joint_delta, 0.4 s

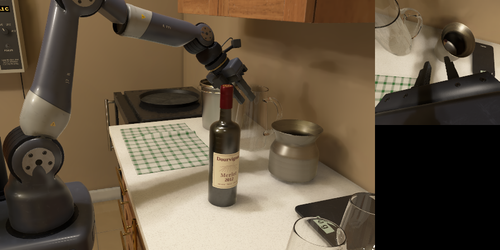R joints -15 26 78 -25 42 2, 637 91 223, 63 -12 -76, 32 -86 40, 33. Torso joints 518. Camera 171 -780 480, 29 90 -33, 95 -31 1

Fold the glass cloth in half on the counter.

R411480541568536508497
